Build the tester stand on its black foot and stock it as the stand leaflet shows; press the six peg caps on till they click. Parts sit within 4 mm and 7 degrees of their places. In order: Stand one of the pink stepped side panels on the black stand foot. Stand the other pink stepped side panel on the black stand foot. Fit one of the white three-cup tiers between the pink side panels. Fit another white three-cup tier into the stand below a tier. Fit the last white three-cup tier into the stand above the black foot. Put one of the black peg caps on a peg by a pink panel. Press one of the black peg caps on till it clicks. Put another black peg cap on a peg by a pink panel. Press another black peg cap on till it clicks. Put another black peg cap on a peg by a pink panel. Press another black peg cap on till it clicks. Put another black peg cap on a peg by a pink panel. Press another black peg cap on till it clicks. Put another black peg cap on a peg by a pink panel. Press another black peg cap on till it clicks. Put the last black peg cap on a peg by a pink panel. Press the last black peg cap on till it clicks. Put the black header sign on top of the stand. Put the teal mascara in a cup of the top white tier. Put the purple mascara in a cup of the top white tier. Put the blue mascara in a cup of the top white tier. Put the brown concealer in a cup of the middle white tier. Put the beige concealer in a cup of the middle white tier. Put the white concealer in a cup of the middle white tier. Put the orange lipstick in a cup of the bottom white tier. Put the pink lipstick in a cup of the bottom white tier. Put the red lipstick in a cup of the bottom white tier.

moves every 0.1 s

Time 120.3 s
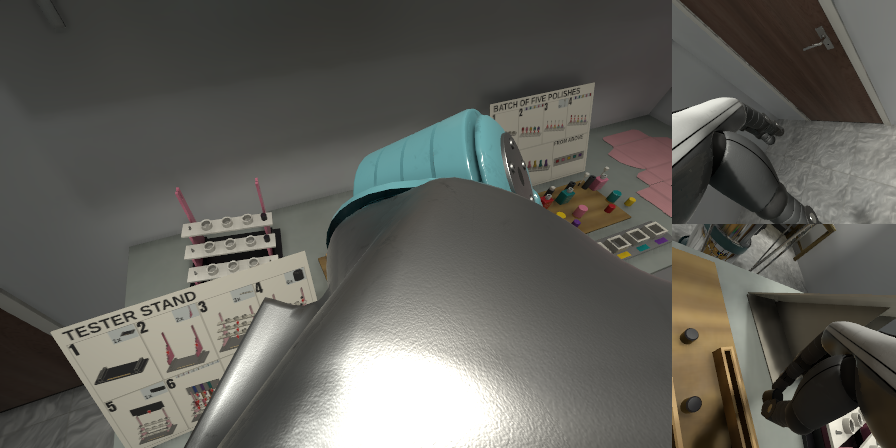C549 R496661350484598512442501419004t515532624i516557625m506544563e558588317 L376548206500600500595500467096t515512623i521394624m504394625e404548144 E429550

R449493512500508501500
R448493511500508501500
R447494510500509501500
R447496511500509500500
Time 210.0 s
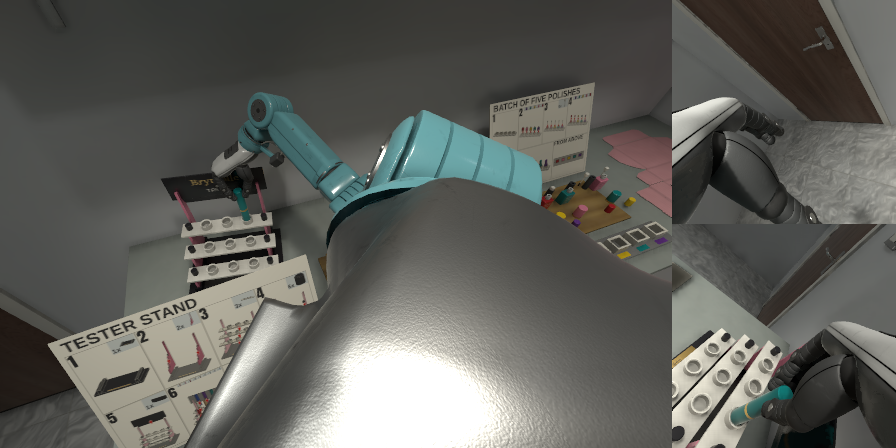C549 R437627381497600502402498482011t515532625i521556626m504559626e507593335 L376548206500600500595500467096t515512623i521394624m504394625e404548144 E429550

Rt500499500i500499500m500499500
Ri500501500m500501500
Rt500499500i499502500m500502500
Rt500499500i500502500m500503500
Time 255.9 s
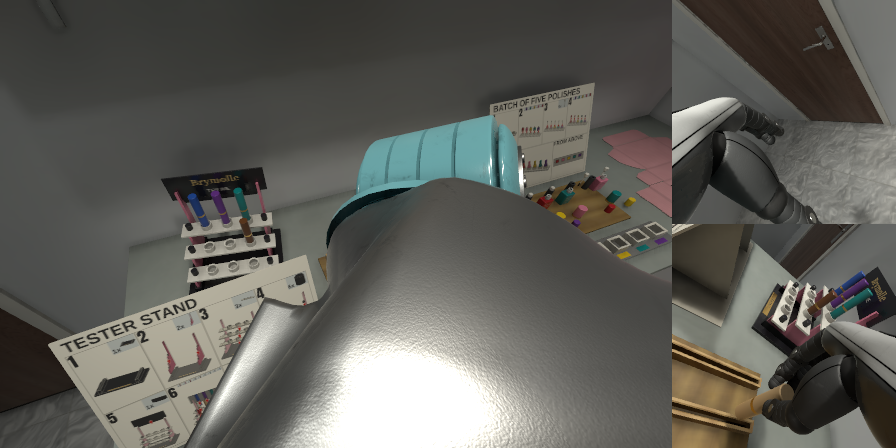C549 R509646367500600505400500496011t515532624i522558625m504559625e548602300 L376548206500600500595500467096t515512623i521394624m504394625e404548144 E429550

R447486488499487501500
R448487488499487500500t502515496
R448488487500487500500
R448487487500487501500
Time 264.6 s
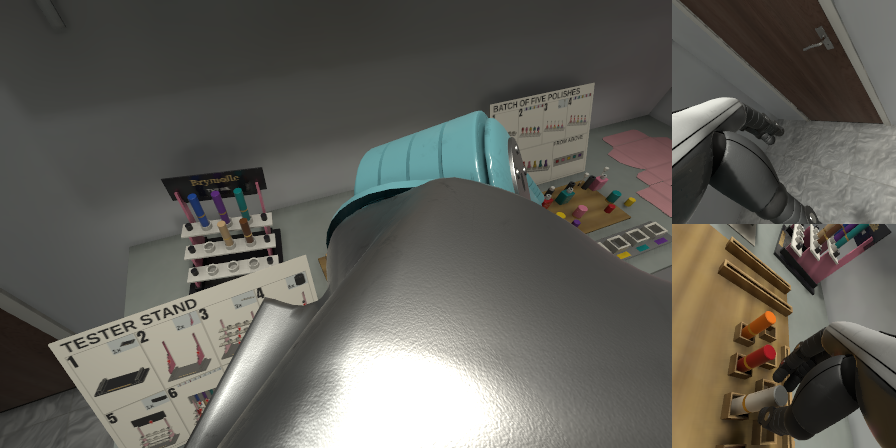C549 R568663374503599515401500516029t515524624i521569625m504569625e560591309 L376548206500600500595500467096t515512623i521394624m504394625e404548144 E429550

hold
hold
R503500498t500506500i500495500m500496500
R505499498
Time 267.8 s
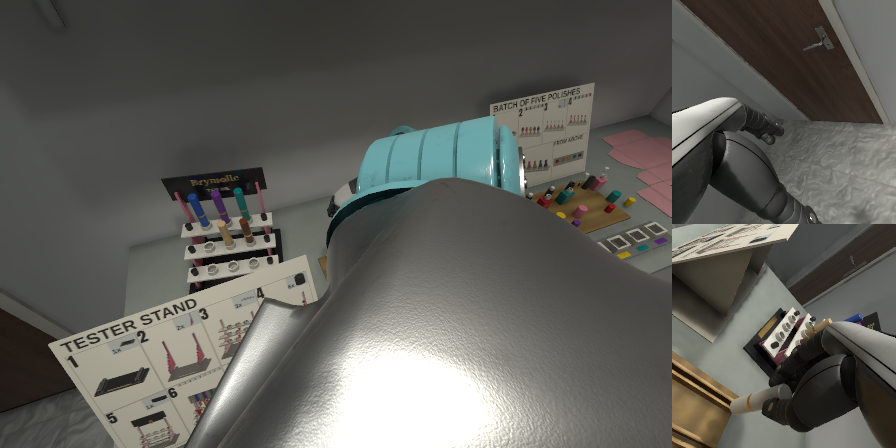C549 R500634365497599515403500477012t515533624i522560625m504560625e548602301 L376548206500600500595500467096t515512623i521394624m504394625e404548144 E429550

R445496495499491501500e475507517
R445497494499491501500e474506518
R446498493500491501500
R447499494500491501500
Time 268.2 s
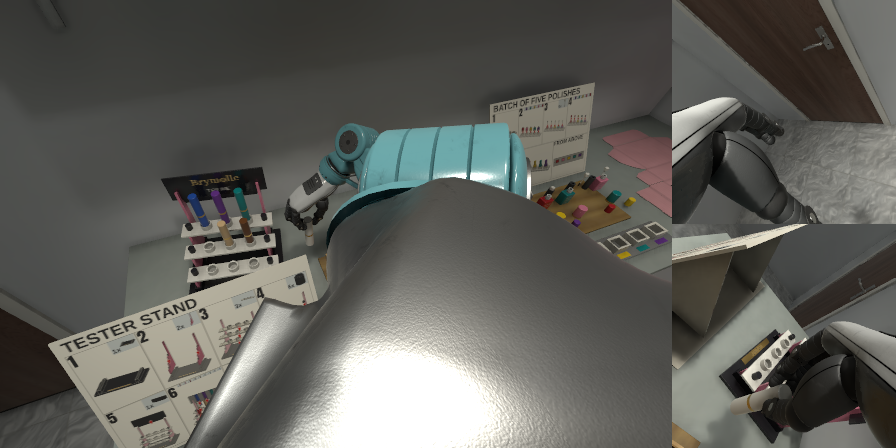C549 R474633362494599513407499463012t515533624i522560625m504560625e534604311 L376548206500600500595500467096t515512623i521394624m504394625e404548144 E429550

R447498495500491501500
R446497495500491501500
R446497494500491501500e464499517
R446498493500491501500e461498515
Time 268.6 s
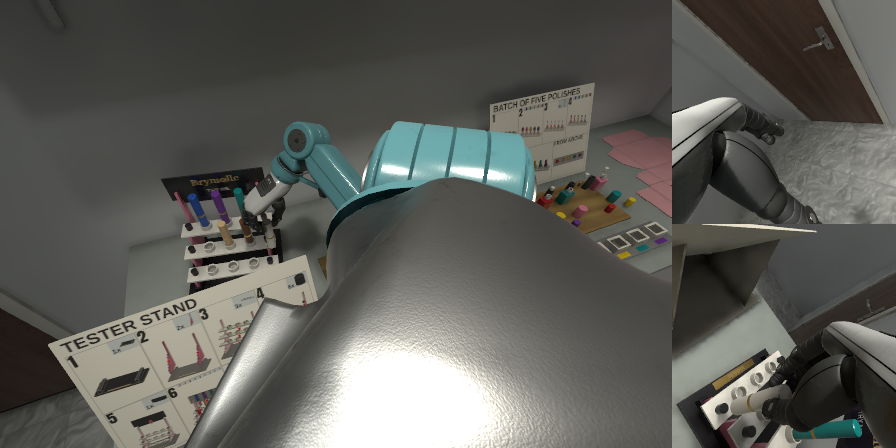C549 R454632360492599512412499453012t515533624i522560625m504560625e524604317 L376548206500600500595500467096t515512623i521394624m504394625e404548144 E429550

R446498493500491501500e460496515
R446497495500491500500e459493515
R446497498500492501500
R447499501500492501500
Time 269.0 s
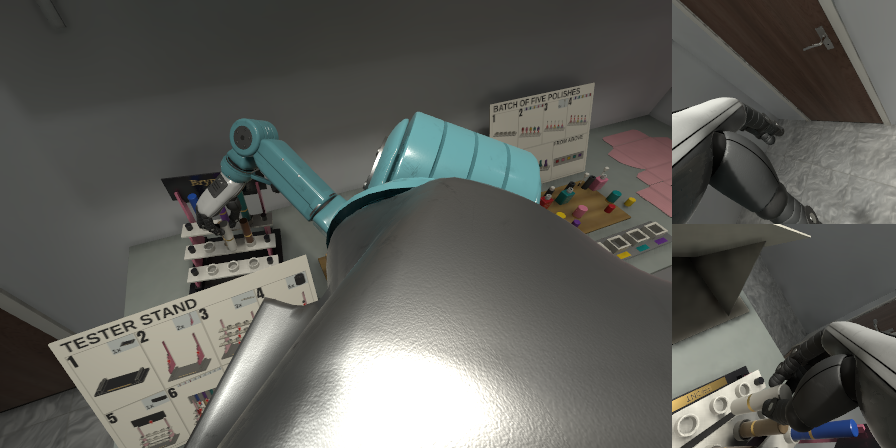C549 R431631358490599511419498442012t515533624i522559625m504560625e506601324 L376548206500600500595500467096t515512623i521394624m504394625e404548144 E429550

R450504506500492501500t503515495
R456508513500493501500
R471510517
R486509516501498501500
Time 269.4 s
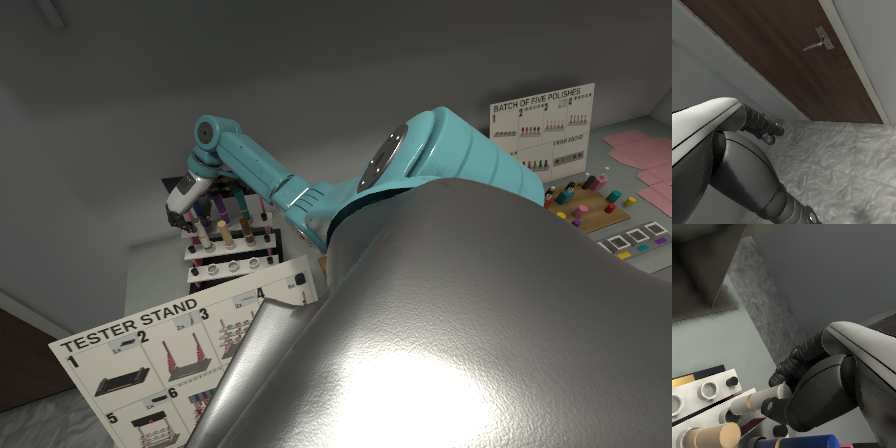C549 R416634364489599510424498435011t516533624i522560625m504560625e490592330 L376548206500600500595500467096t515512623i521394624m504394625e404548144 E429550

R496506510
hold
R500500500500501500500
hold
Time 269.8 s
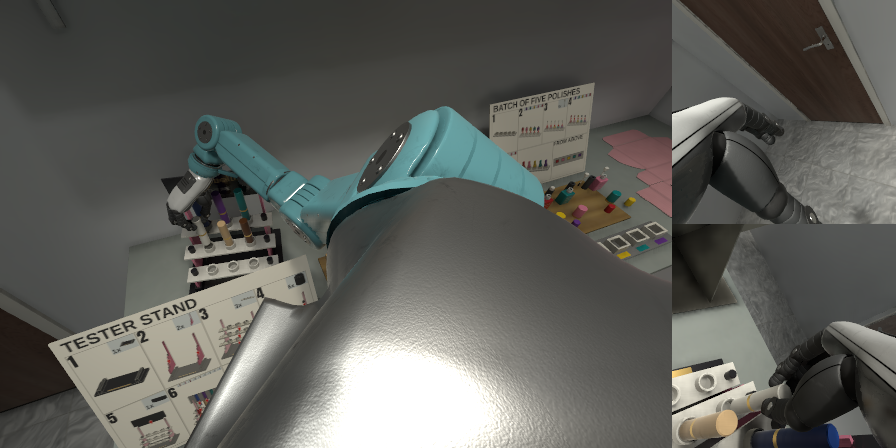C549 R415635366489599510424498435011t516533624i522560625m504560625e488591331 L376548206500600500595500467096t515512623i521394624m504394625e404548144 E429550

hold
R498505500500500498500
R497508500500500496500
R497508500
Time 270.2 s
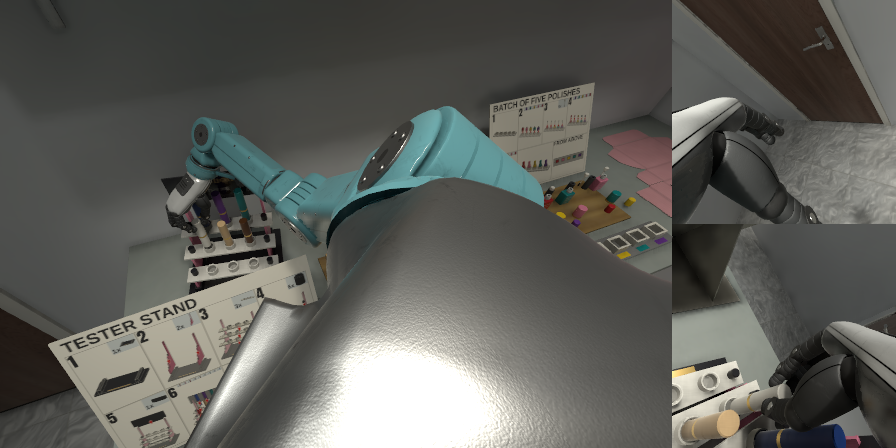C549 R414637366492599510424501435011t516533624i522560625m504560625e486590331 L376548206500600500595500467096t515512623i521394624m504394625e404548144 E429550

R499507499
R500508498
R501508498
R501508499
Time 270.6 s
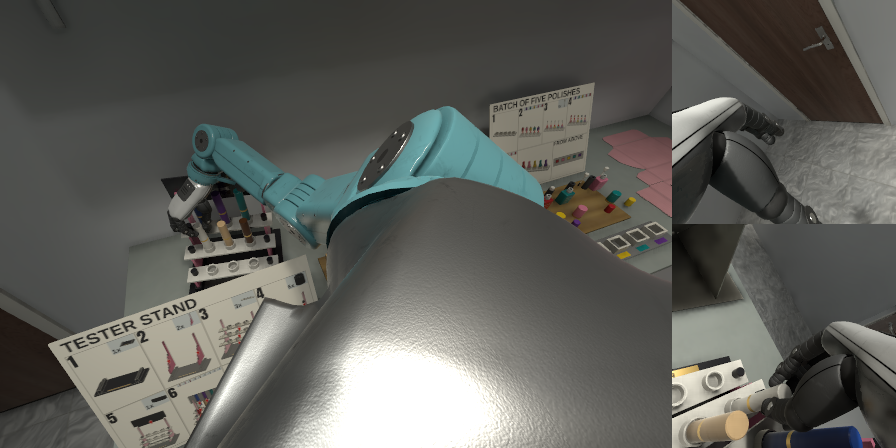C549 R414641365492599510424501435011t516533624i522560625m504560625e486590331 L376548206500600500595500467096t515512623i521394624m504394625e404548144 E429550

R501506499
R500503500
hold
hold
hold
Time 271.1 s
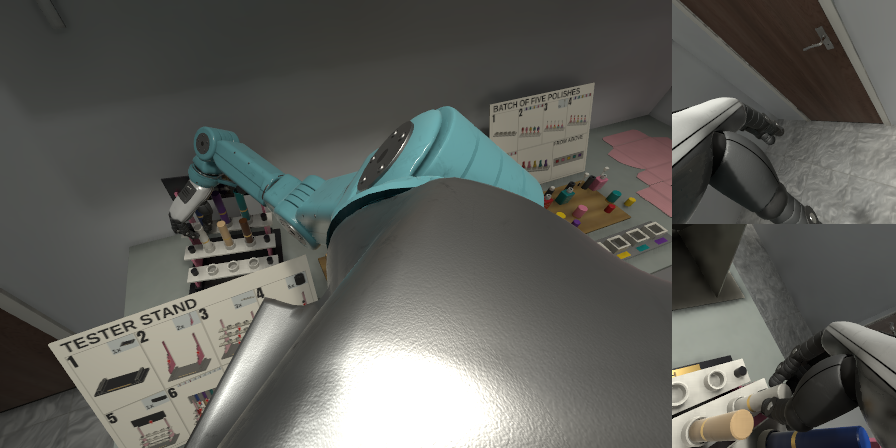C549 R414642365492599510424501435011t516533624i522560625m504560625e486590331 L376548206500600500595500467096t515512623i521394624m504394625e404548144 E429550

Rt500508498i499495499m500497499
Rt499500500i500499500m500499500
Rt500499500i500501500m500501500
Rt500499500i500501500m500502500
R500501500t500499500i500502500m500503500
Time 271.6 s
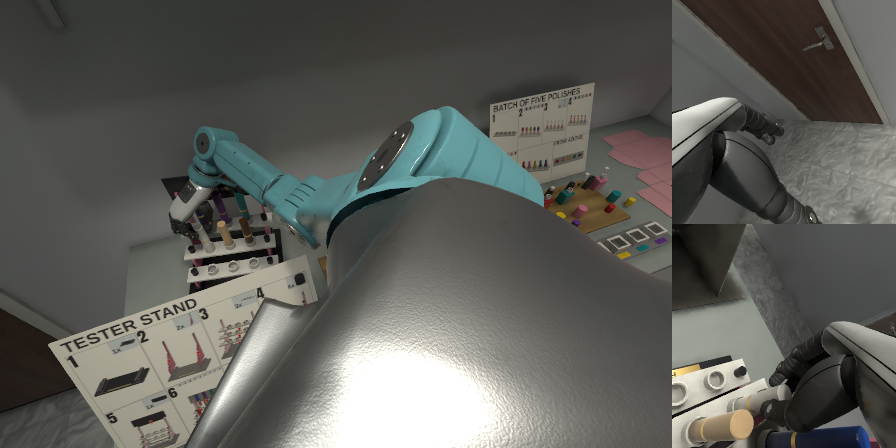C549 R414642365492599510424501435015t516531625i522561626m504561625e486590331 L376548206500600500595500467096t515512623i521394624m504394625e404548144 E429550

Rt500498500i500503500m500503500
Rt500493500i500508500m500507500
Rt500494500i499506500
Rt499496500
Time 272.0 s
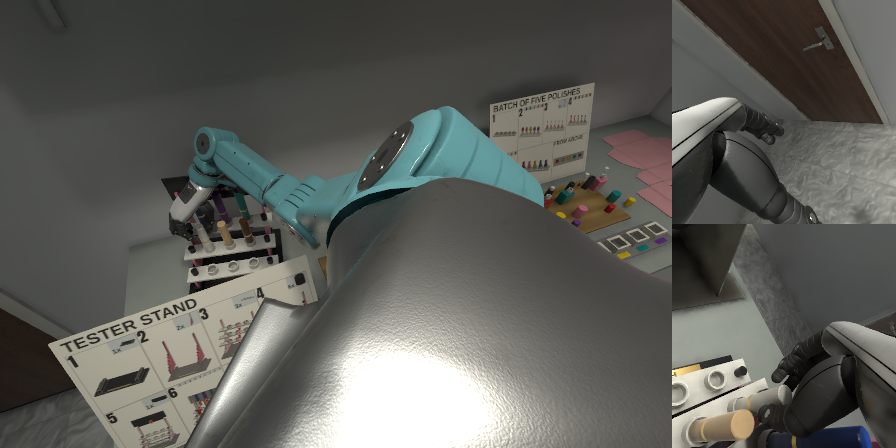C549 R414642365492599510424501435028t516525625i522568626m504568625e486590331 L376548206500600500595500467096t515512623i521394624m504394625e404548144 E429550

hold
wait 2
R500496500
R500488500
R502479501500500499500
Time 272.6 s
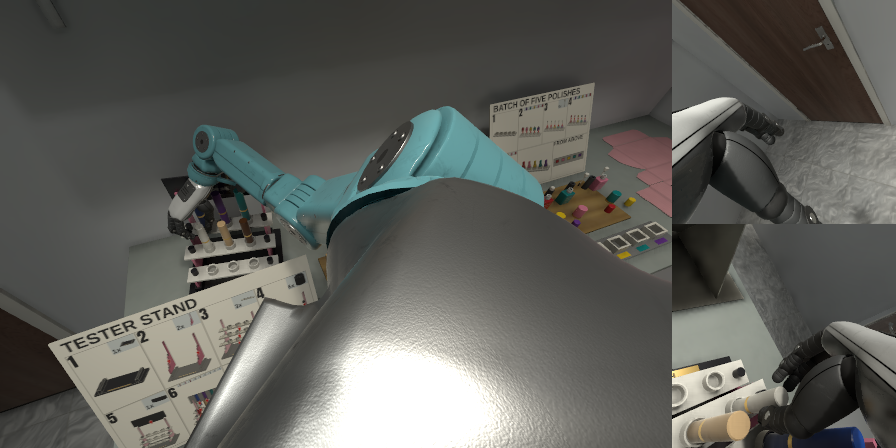C549 R414640365492599510424501435029t515525625i521568626m504569625e486590331 L376548206500600500595500467096t515512623i521394624m504394625e404548144 E429550

R505472501
R514473501500502500500
R527481500499504500500
R539491500499505500500e532516494
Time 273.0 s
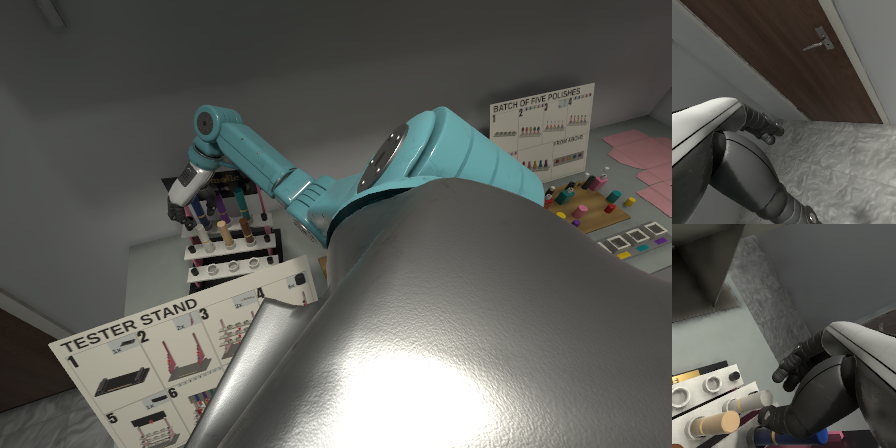C549 R420629365493599511422501438029t515525625i521568626m504569625e492592332 L376548206500600500595500467096t515512623i521394624m504394625e404548144 E429550

R547500500499506500500
R552507501499507500500
R555509500498507499500
R556510499498507499500
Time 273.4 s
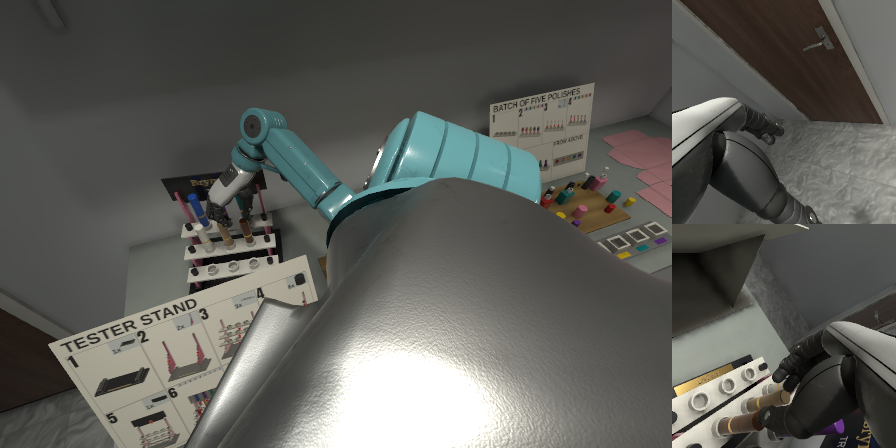C549 R442631365494599510416500445029t515525625i521568626m504569625e510599327 L376548206500600500594500467096t515512623i521394624m504394625e404548144 E429550

R555512499499507499500e540511481
R555512500499508499500e538509479
R556511501499508499500e537505480
R557511500499507499500e536503479
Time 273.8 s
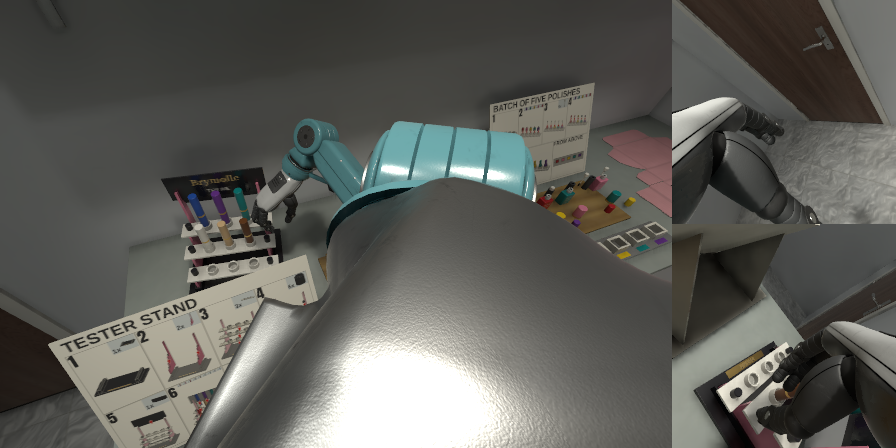C549 R465635365496599509411500455029t515525625i521568626m504569625e527603319 L376548206500600500595500467096t515512623i521394624m504394625e404548144 E429550

R557512498499507500500e533502477
R556512498498508500500
R555511500498508499500
R555511502499507499500
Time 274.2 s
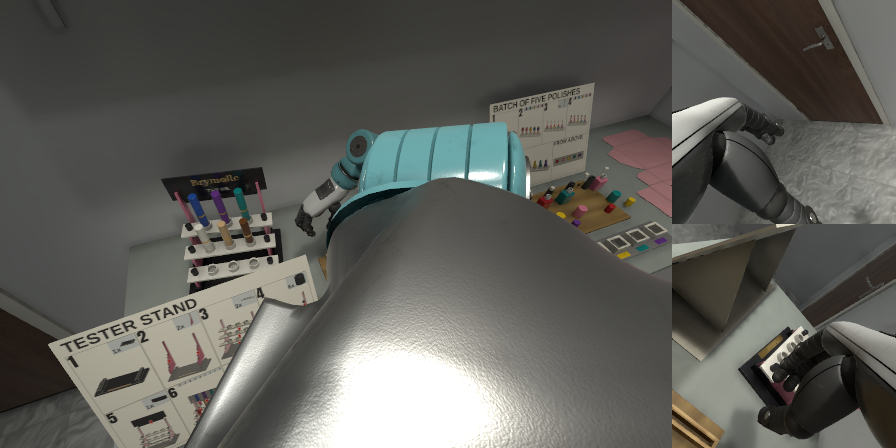C549 R489640364496600507406499466029t515525625i521568626m504569625e540603309 L376548206500600500595500467096t515512623i521394624m504394625e404548144 E429550

R556512503499507499500
R557512502499508499500
R557512500499508499500e519494485
R556512499499507499500e516494487
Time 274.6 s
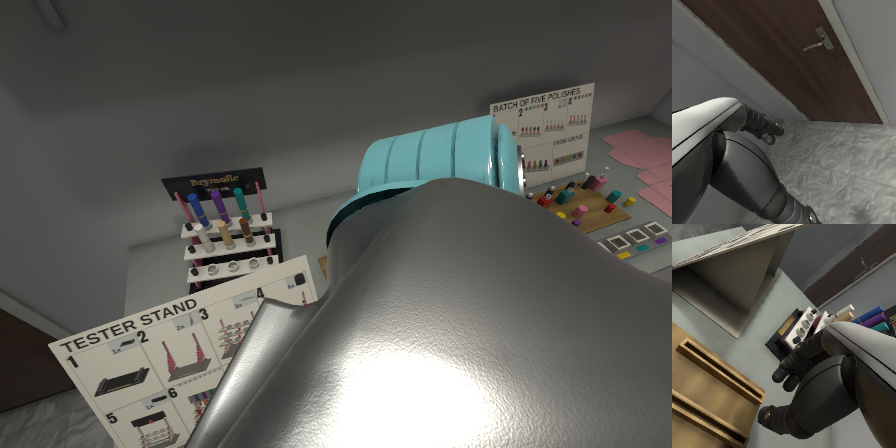C549 R513645365497600506403499476029t515525625i521568626m504569625e550600303 L376548206500600500595500467096t515512623i521394624m504394625e404548144 E429550

R555513499499507499500
R554515499499507499500
R552518499499507499500
R542519499500506499500
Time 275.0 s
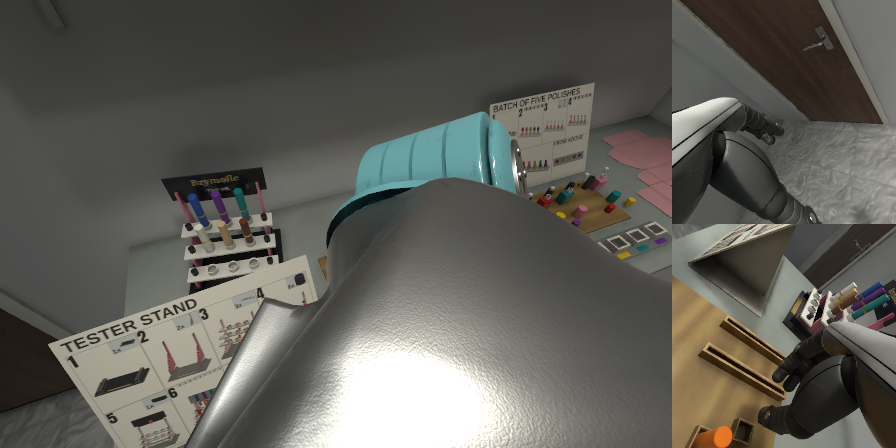C549 R536652364498600505401499486029t515525625i521568626m504569625e556597300 L376548206500600500594500467096t515512623i521394624m504394625e404548144 E429550

R526519499500504499500
R512515499
hold
R500502500
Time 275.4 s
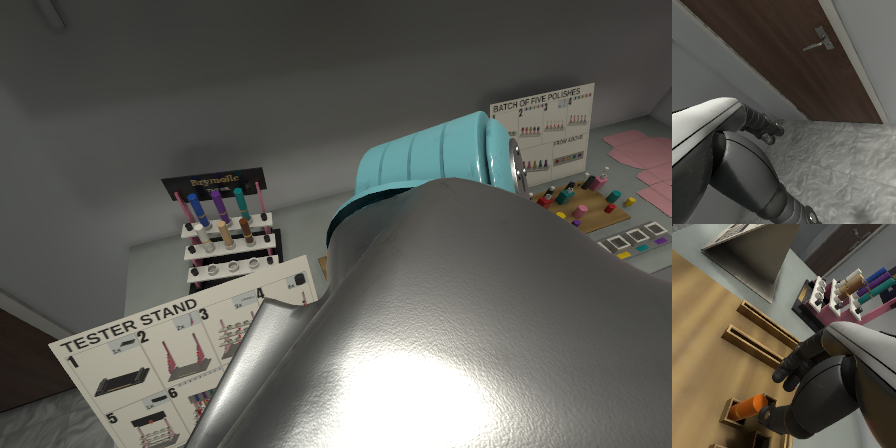C549 R544657364499600505401500490029t515525625i521568626m504569625e557596300 L376548206500600500595500467096t515512623i521394624m504394625e404548144 E429550

hold
hold
R500505500
R500511500
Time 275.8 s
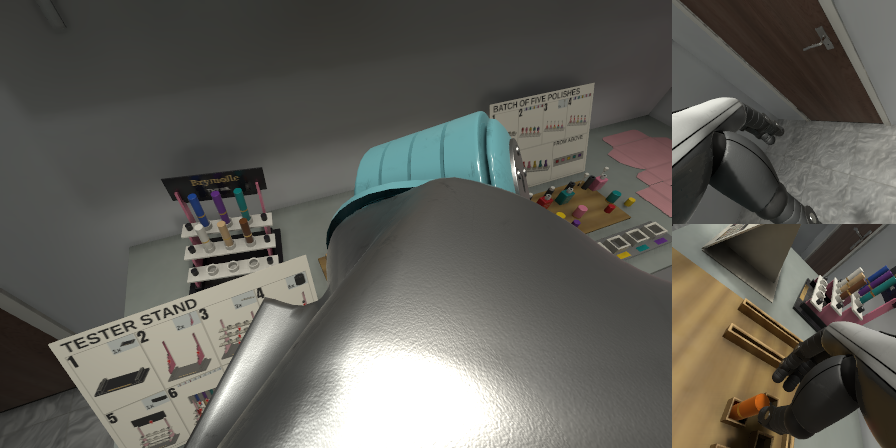C549 R543659364499600505401500490029t515525625i521568626m504569625e557596300 L376548206500600500595500467096t515512623i521394624m504394625e404548144 E429550

R500517500
R499520500
R500518500
R501512500
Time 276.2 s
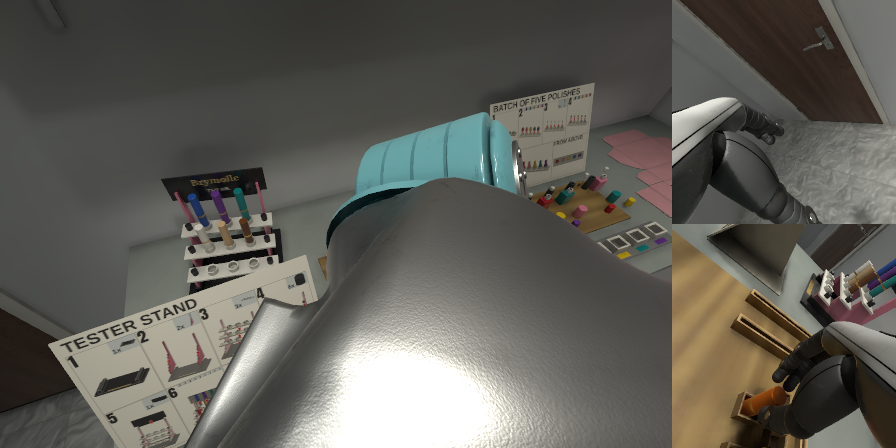C549 R544666364499600505401500490029t515525625i521568626m504569625e555597302 L376548206500600500595500467096t515512623i521394624m504394625e404548144 E429550

R500506500
hold
hold
hold
Rt500507500i500493500m500495500
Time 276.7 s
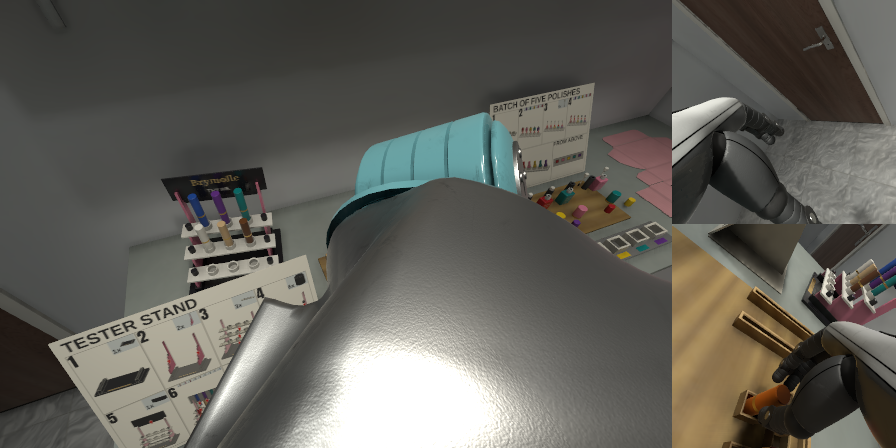C549 R543667364499600505401500490029t515525625i521568626m504569625e554597303 L376548206500600500595500467096t515512623i521394624m504394625e404548144 E429550

R500500500500501500500
Rt500507500i500493500m500495500
Rt500505500i500493500m500495500
Rt500500499m500495500
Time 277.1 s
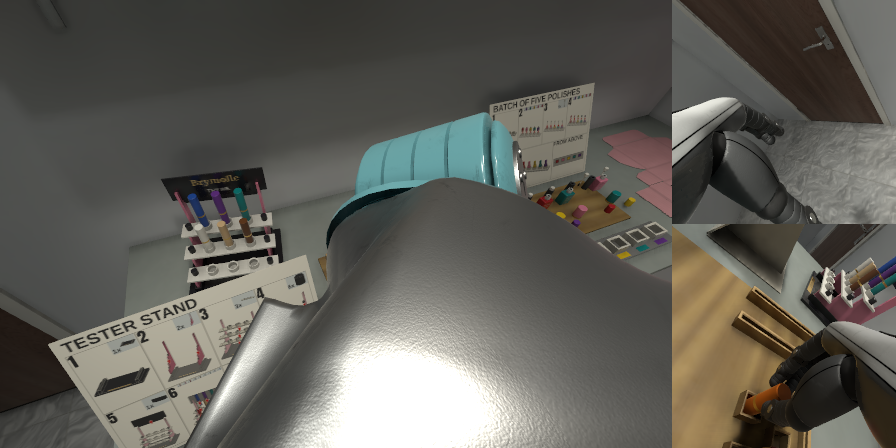C549 R543667364499600505400500491015t515531625i521561627m504562625e554597303 L376548206500600500595500467096t515512623i521394624m504394625e404548144 E429550

Ri500498499m500495500
Rm500495500
Rt500501500m500497500
Rt501507499i500493499m500499499
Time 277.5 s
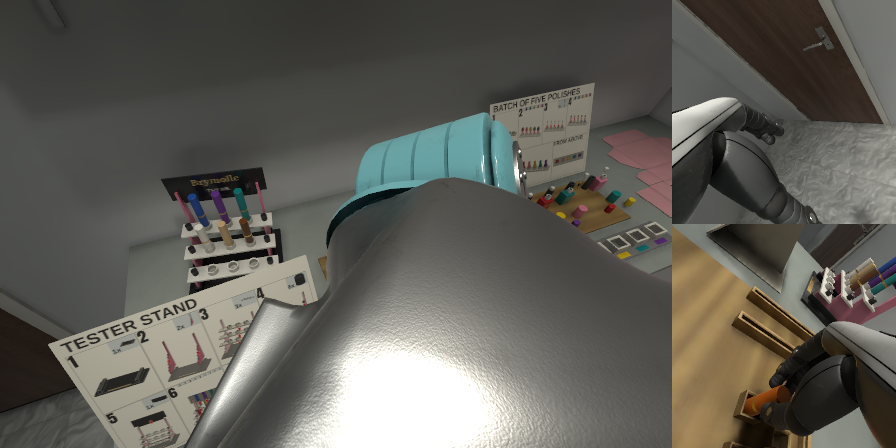C549 R543667364499600505400500491015t515529625i521560625m504558626e554597302 L376548206500600500595500467096t515512623i521394624m504394625e404548144 E429550

Rt501512497i499490497m500498498
Ri499491498
R501499500t501512496i499491497
R501493500
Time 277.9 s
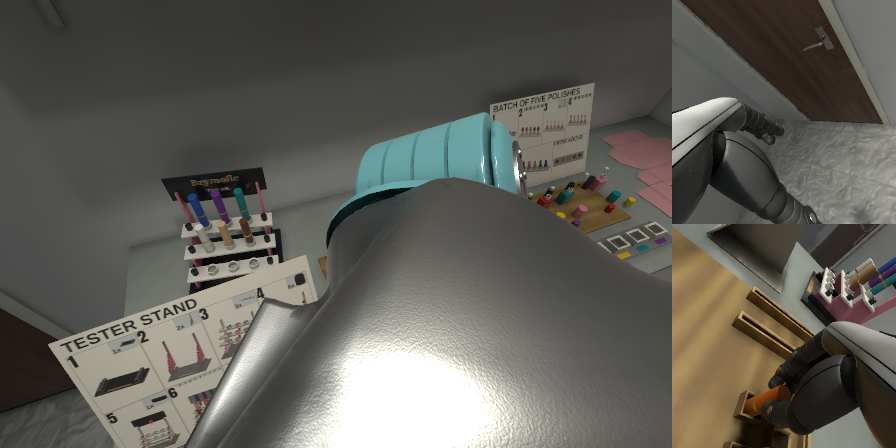C549 R544667364499600505400500491013t515531624i521558626m504559625e555597302 L376548206500600500595500467096t515512623i521394624m504394625e404548144 E429550

R500485501t501512497m500497499
R498477501
R494473500500499500500i499490497
R481477498500496500500t501513496i499490496
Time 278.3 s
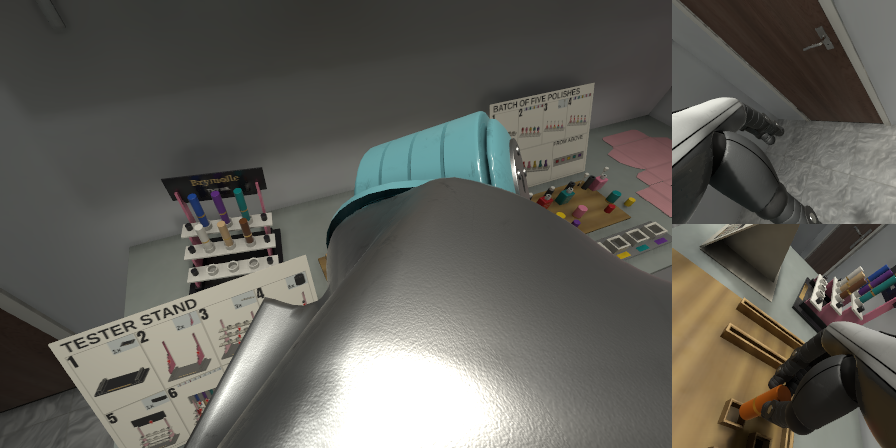C549 R541657364500600505401500490012t515531624i521558626m504559625e557596300 L376548206500600500595500467096t515512623i521394624m504394625e404548144 E429550

R466484497500494500500t501514496i499489496e492507497
R455490498500492500500t501515496m500496498
R449493498499491501500i500489496
R447494497499491501500
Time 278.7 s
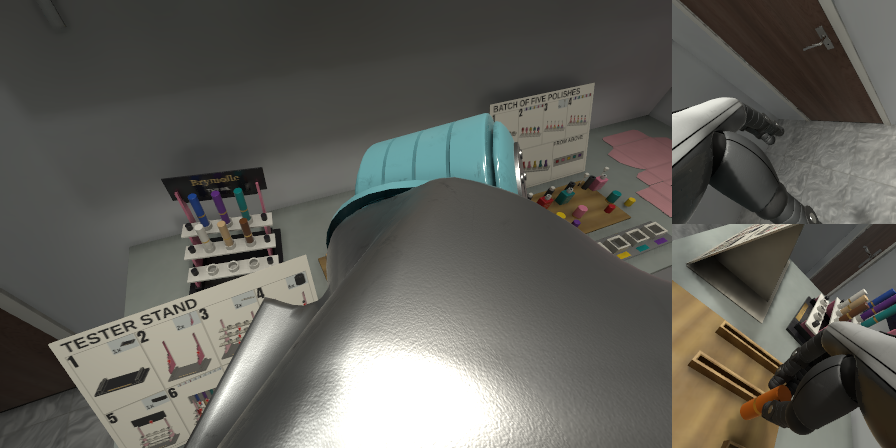C549 R522653363499600505402500478012t514531624i521558626m504558625e553599300 L376548206500600500595500467096t515512623i521394624m504394625e404548144 E429550

R446493496500491501500t502515495m501496498
R446492497500491501500i499488495
R446492498500491501500e477508513
R447494499500491501500
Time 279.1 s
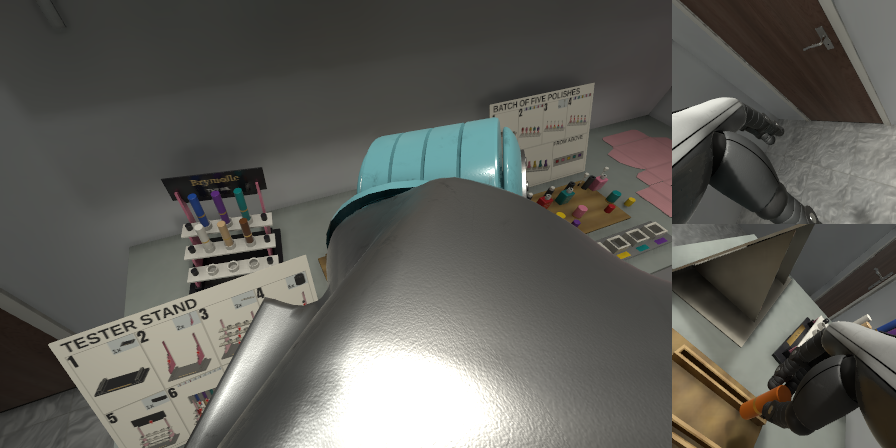C549 R499650362498600504406499465012t514531624i522557625m504559625e545603304 L376548206500600500595500467096t515512623i521394624m504394625e404548144 E429550

R447495500500491501500
R447495498499491501500
R447494496499491501500
R447493495500491501500
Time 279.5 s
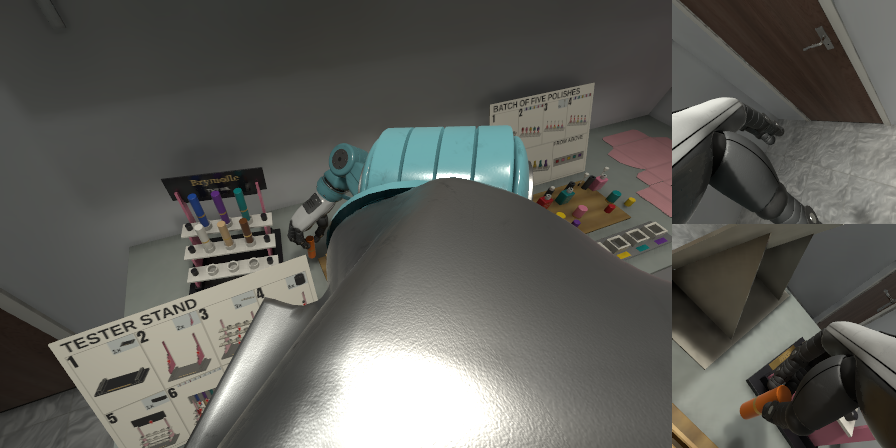C549 R477648361497600503412498453012t514531624i522556625m504559625e534604312 L376548206500600500595500467096t515512623i521394624m504394625e404548144 E429550

R448493495500491501500t503516495i499490496e467501516
R447495496500491501500e463500516
R446497497500491500500e461497517
R447499498500491500500e461495517
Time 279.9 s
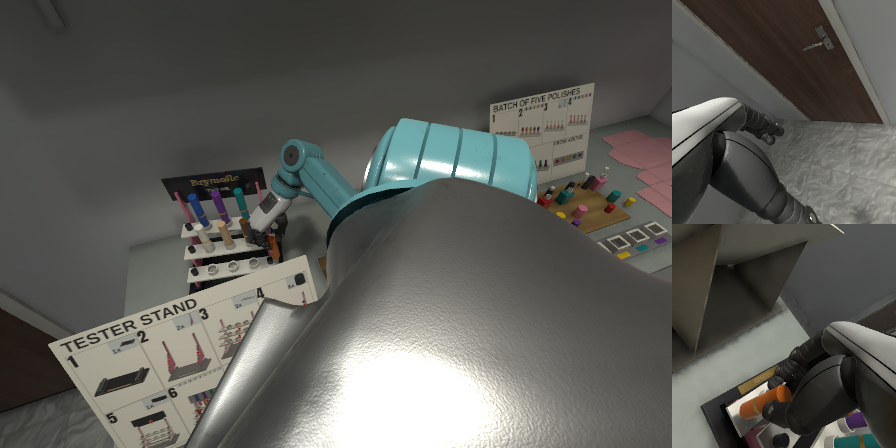C549 R454646359496600503419499442012t514531624i522557625m504559625e519604319 L376548206500600500595500467096t515512623i521394624m504394625e404548144 E429550

R452501498500492501500e463493514
R466506498500494501500
R481510498500496501500
R493508498t504516495i498489496
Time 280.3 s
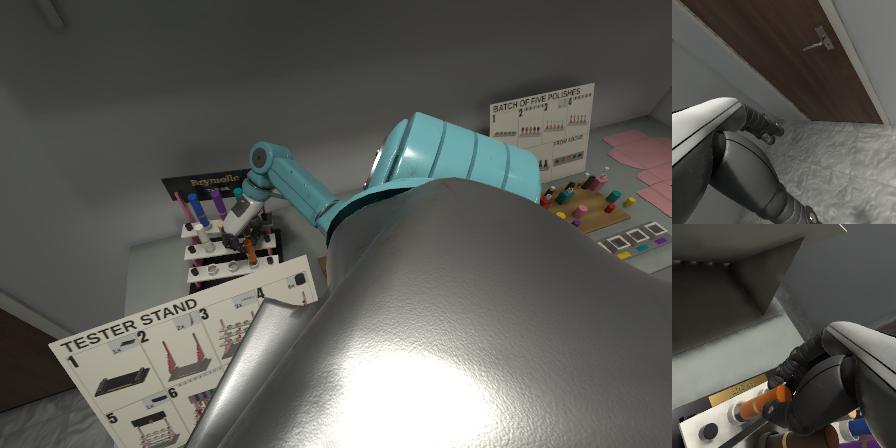C549 R442649358495600502424498435012t514531624i522557625m504559625e506601323 L376548206500600500595500467096t515512623i521394624m504394625e404548144 E429550

hold
R500500500
hold
Rt503511497i499491497m500497499
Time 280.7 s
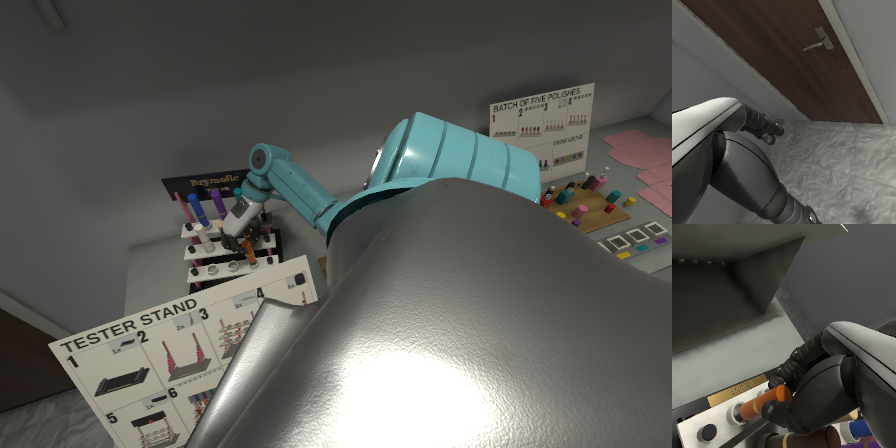C549 R442649358495600502424498435012t515531624i521557626m504559625e506601323 L376548206500600500595500467096t515512623i521394624m504394625e404548144 E429550

R500502500
R500504499499500500500
R500506499498500500500
R500506500
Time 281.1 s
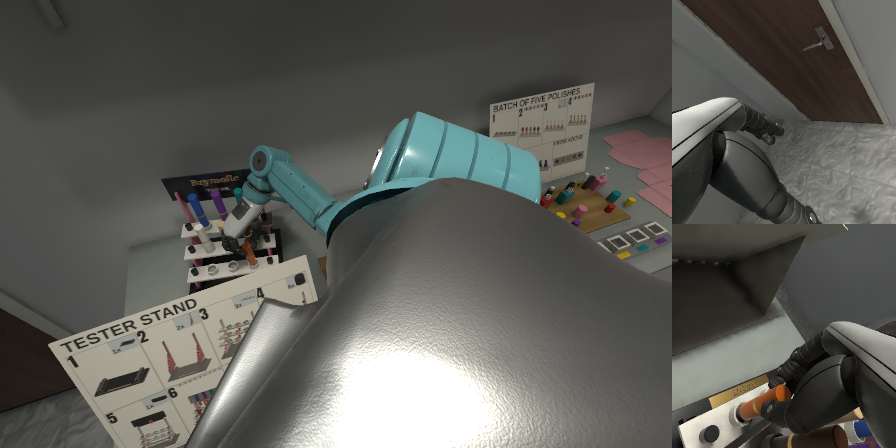C549 R441651358495600500424496435012t516531624i521558626m504559625e506601323 L376548206500600500595500467096t515512623i521394624m504394625e404548144 E429550

R501507501
R501508501
R501508500
R500506500
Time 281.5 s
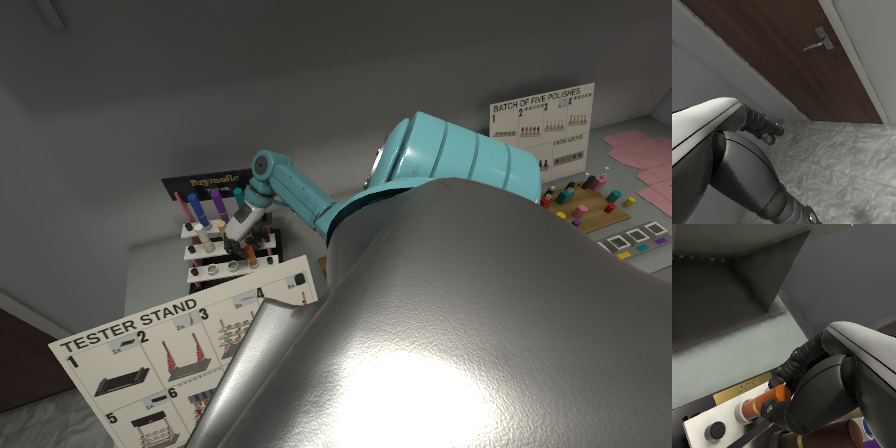C549 R442654358495600500424496435012t516531624i521558626m504559625e505601323 L376548206500600500595500467096t515512623i521394624m504394625e404548144 E429550

R500504499
hold
Rt501511497m500498499
hold
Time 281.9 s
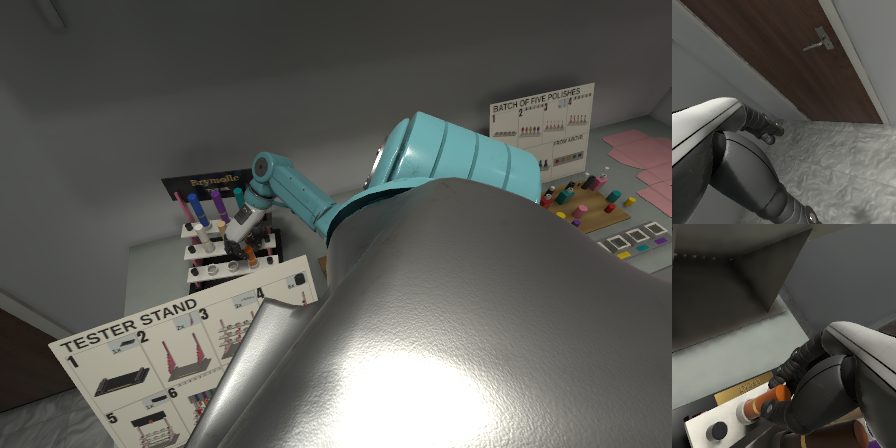C549 R442655358495600500424496435012t516531624i521558626m504559625e505601323 L376548206500600500595500467096t515512623i521394624m504394625e404548144 E429550

hold
Rt501505499i500495499m500499500
Rt501500500i500501500m500499500
Rt500499500m500501500
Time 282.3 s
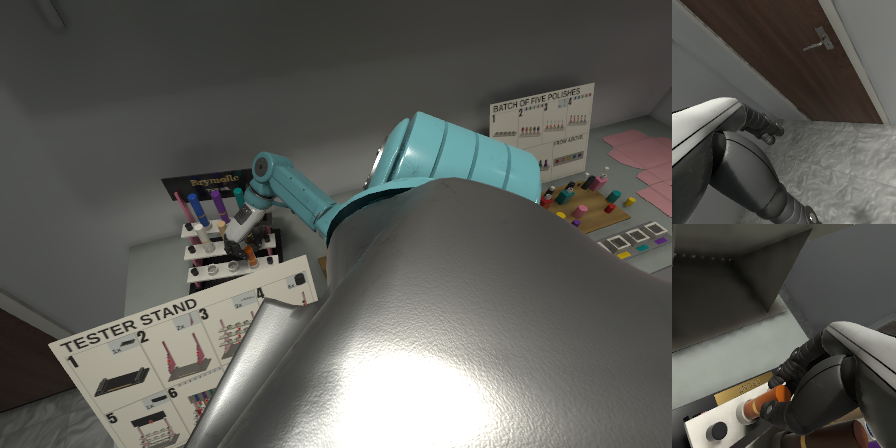C549 R442655358495600500424496435014t516530624i521559626m504559625e505601323 L376548206500600500595500467096t515512623i521394624m504394625e404548144 E429550

Rt500499500i500502500m500502500
Rt500498500i500502500m500503500
Rt500497500i500503500m500503500
Rt500493500i500510500m500508500
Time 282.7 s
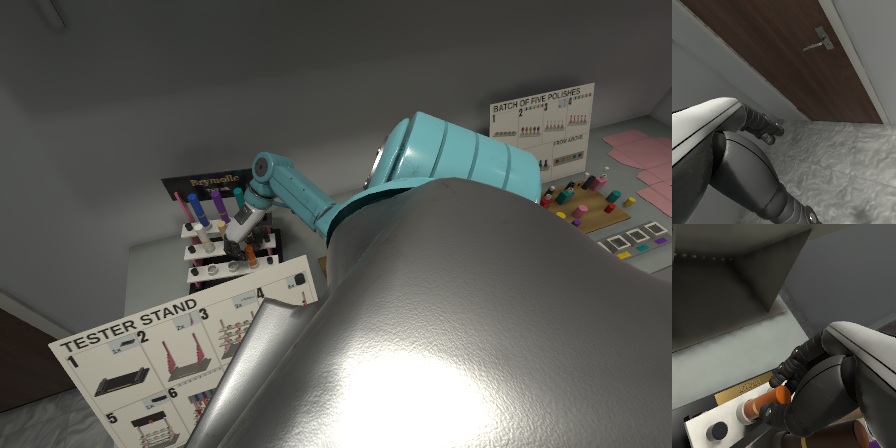C549 R442655358495600500424496435023t515526624i521563626m504564625e505601323 L376548206500600500595500467096t515512623i521394624m504394625e404548144 E429550

Rt500496500i500508499
Rt500499500
hold
R500496501
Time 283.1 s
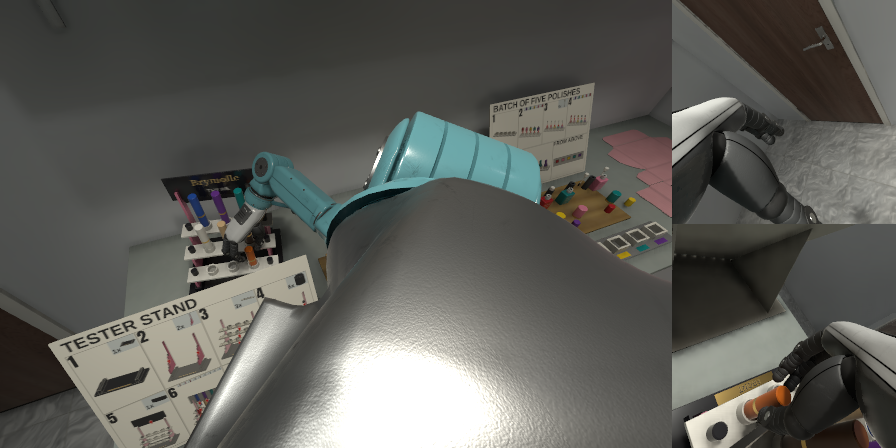C549 R442655358495600500424496435029t515524624i521569625m504569625e505601323 L376548206500600500595500467096t515512623i521394624m504394625e404548144 E429550

R501489501
R505482501500501500500
R511476501500503500500
R524480503501507500500
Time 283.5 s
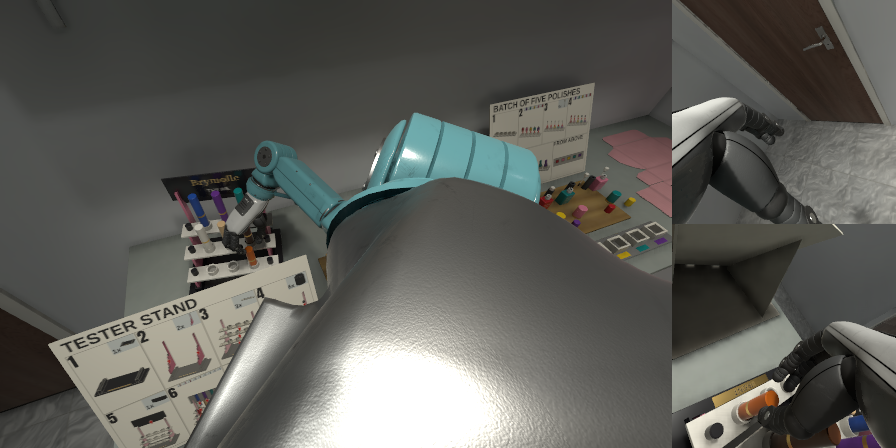C549 R445647359495600501422497438029t515525624i521569625m504569625e509601323 L376548206500600500595500467096t515512623i521394624m504394625e404548144 E429550

R539491506501511500500
R550500507501514499500e537508482
R555503508501515499500e537507478
R556505508501515499500e536505478
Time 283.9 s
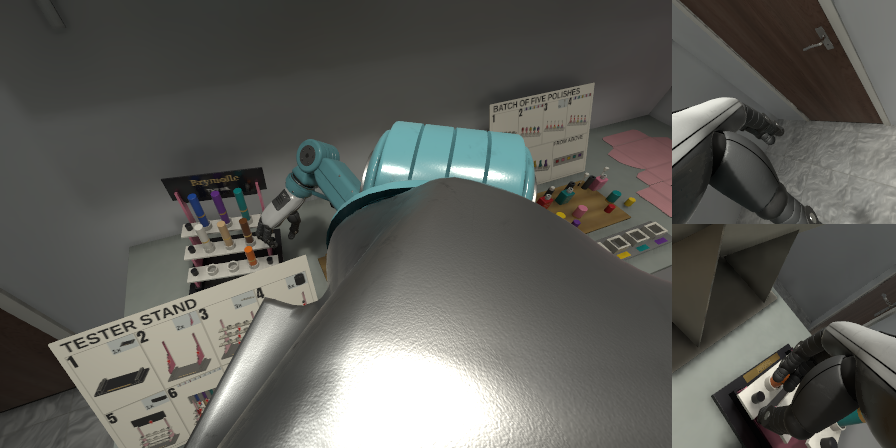C549 R466646362496600504411498455029t515525624i521569625m504569625e523604316 L376548206500600500595500467096t515512623i521394624m504394625e404548144 E429550

R556507508501516499500e534502478
R556507509502516499500e531500477
R555506509502516500500e528499478
R555505508501516500500e525498479
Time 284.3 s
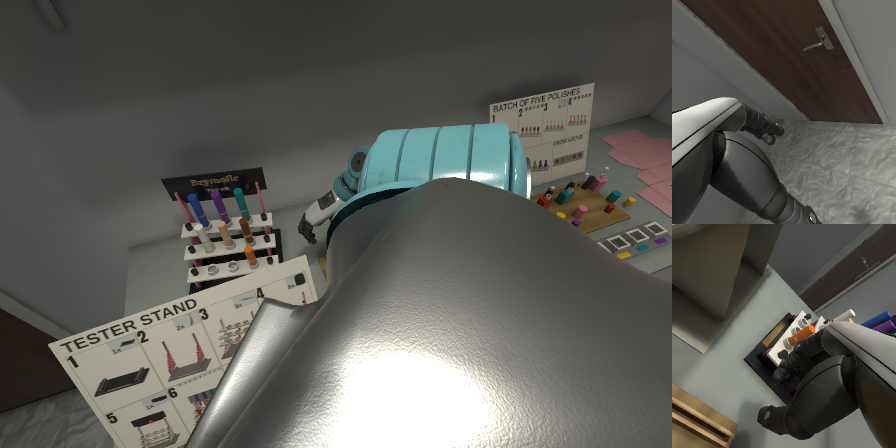C549 R490649366497600507403499477029t515525624i521569625m504569625e537605307 L376548206500600500595500467096t515512623i521394624m504394625e404548144 E429550

R557504507501517499500e523497479
R558504507502517499500e522496480
R558506507502517499500e519496482
R557507507502517499500e516495485
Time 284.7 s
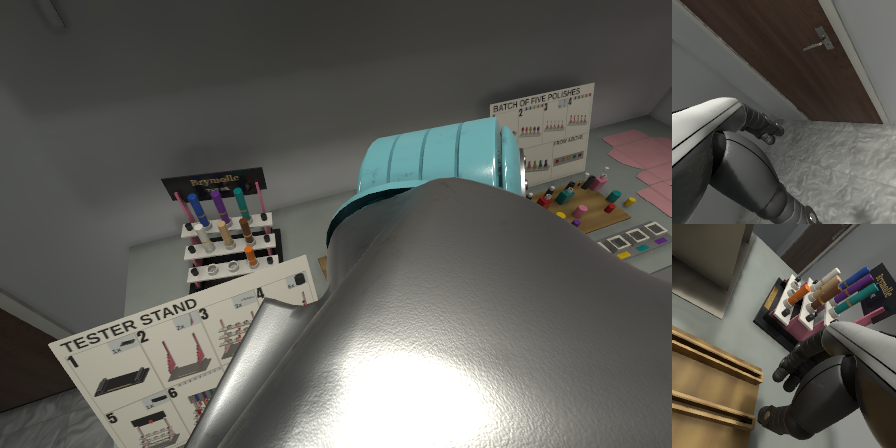C549 R514651369500600509400500502029t515525624i521569625m504569625e546603298 L376548206500600500595500467096t515512623i521394624m504394625e404548144 E429550

R554507507502516499500e513495488
R553506508501516499500e512495491
R554506509501517499500e511495495
R555505509502517499500
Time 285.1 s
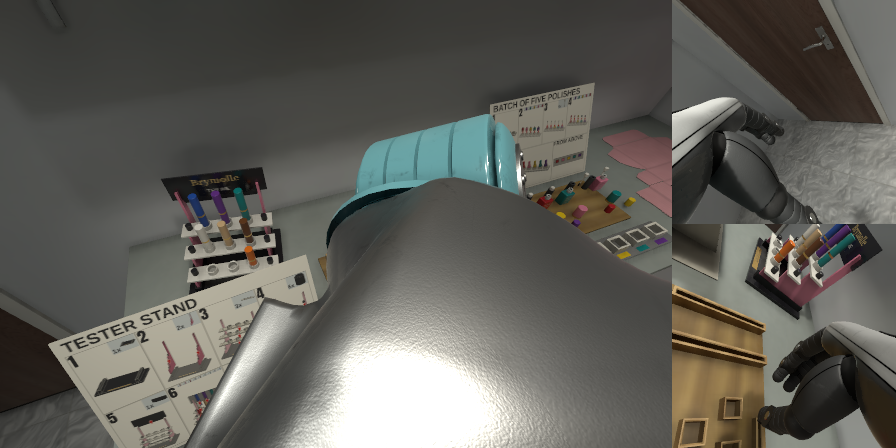C549 R538653372503599510403500526029t515525624i521569625m504569625e551601295 L376548206500600500595500467096t515512623i521394624m504394625e404548144 E429550

R556504507502516499500
R555504507502516499500
R555506509501516498500
R555506509501516499500
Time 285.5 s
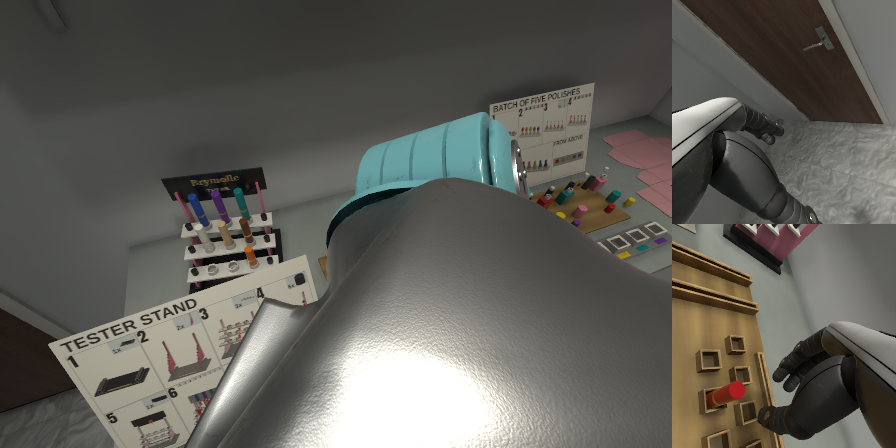C549 R561655375506599511412500548029t515525624i521569625m504569625e556598296 L376548206500600500595500467096t515512623i521394624m504394625e404548144 E429550

R555505510502515499500
R549504508502514499500
R537502505501510499500
R522501503500506499500
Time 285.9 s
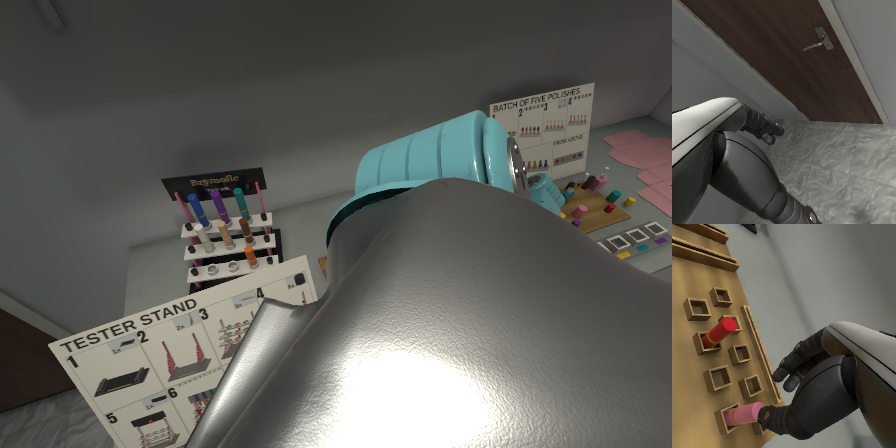C549 R580657378508599512422499562029t515525624i521569625m504569625e561593301 L376548206500600500594500467096t515512623i521394624m504394625e404548144 E429550

R509501502500503499500
hold
hold
hold
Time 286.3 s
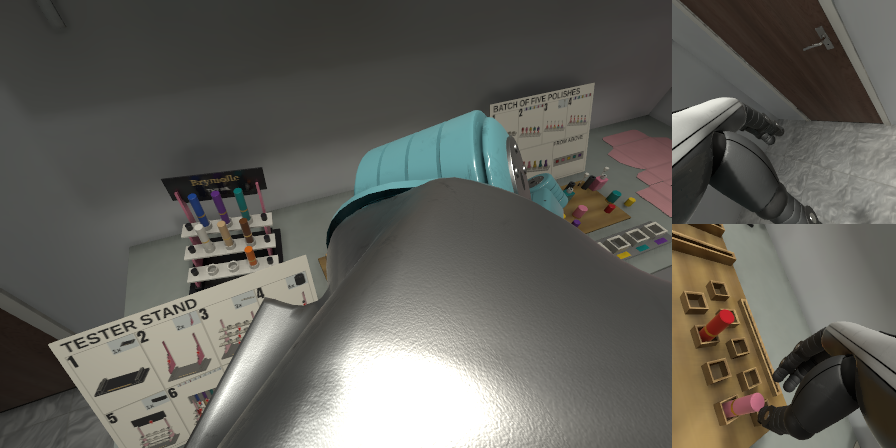C549 R581657378509599512423500563029t515525624i521569625m504569625e561592302 L376548206500600500595500467096t515512623i521394624m504394625e404548144 E429550

R500506499
R500512499
R499518500
R499521501
